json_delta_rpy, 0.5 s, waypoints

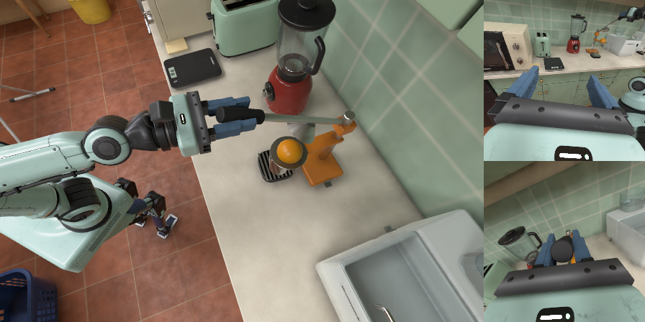R 203 -601 410, 65 -75 -10, -76 -63 -16, 32. L 237 278 299, 49 -86 -14, -87 -48 -9, 94. Camera -22 -705 753, 37 19 -91, 41 -91 -3

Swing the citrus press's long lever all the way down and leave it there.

{"right": {"position": {"x": -33.5, "y": 34.8, "z": -102.8}, "rotation": {"roll": -2.9, "pitch": -4.1, "yaw": 2.2}, "grip": 0.00}, "left": {"position": {"x": 0.0, "y": 0.1, "z": 0.0}}}
